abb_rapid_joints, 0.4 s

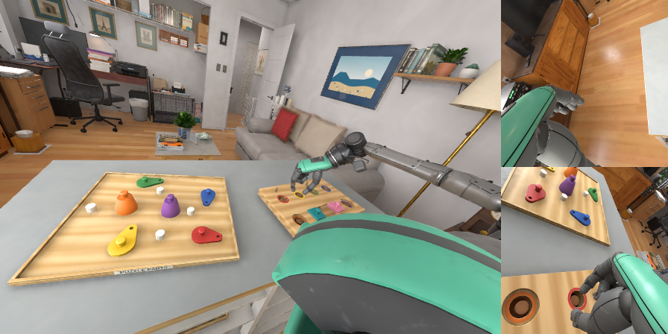R joints 85 136 -79 101 138 -68 -69, 255 -597 110, 1 -1 -100, 90 43 0, 12, tips 15 28 124, 15 67 126, 6 44 74, -10 40 65, -22 39 59. L joints 126 55 -53 109 89 -115 51, 447 220 385, 0 0 -100, -100 0 0, 96, tips 15 12 123, 21 -106 124, 4 -106 125, -13 -107 122, -28 -104 102. Torso joints 151. Base. Head -55 20. Camera 178 -77 415, 43 -77 -47, -79 -57 21
T_ROB_R: MoveAbsJ [85.0,136.3,-78.7,100.8,137.9,-67.6,-69.1], vmax, fine, tool0;
T_ROB_R: g_MoveTo 12.5;
T_ROB_R: Set_thumb [14.7,27.7,123.8];
T_ROB_R: Set_index [15.2,66.8,125.6];
T_ROB_R: Set_middle [6.4,43.6,74.1];
T_ROB_R: Set_ring [-10.2,40.5,65.5];
T_ROB_R: Set_little [-21.8,39.5,59.2];
T_ROB_L: MoveAbsJ [126.3,54.8,-53.2,108.8,88.9,-115.5,50.9], vmax, fine, tool0;
T_ROB_L: g_MoveTo 96.0;
T_ROB_L: Set_thumb [15.1,12.0,123.1];
T_ROB_L: Set_index [21.1,-105.7,124.2];
T_ROB_L: Set_middle [4.0,-106.2,125.3];
T_ROB_L: Set_ring [-12.5,-106.9,121.5];
T_ROB_L: Set_little [-28.1,-104.4,102.2];
Set_torso [150.7];
Set_base [0.0,0.0,0.0];
Set_head [-55.2,20.3];

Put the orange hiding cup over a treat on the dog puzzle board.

T_ROB_R: MoveAbsJ [82.9,127.4,-71.7,108.6,135.6,-66.5,-64.4], vmax, fine, tool0;
T_ROB_R: g_MoveTo 12.4;
T_ROB_R: Set_thumb [14.8,28.1,123.8];
T_ROB_R: Set_index [15.1,66.6,125.5];
T_ROB_R: Set_middle [6.3,43.2,74.1];
T_ROB_R: Set_ring [-10.2,40.0,65.8];
T_ROB_R: Set_little [-21.7,39.6,59.1];
Set_base [-0.1,0.0,0.0];
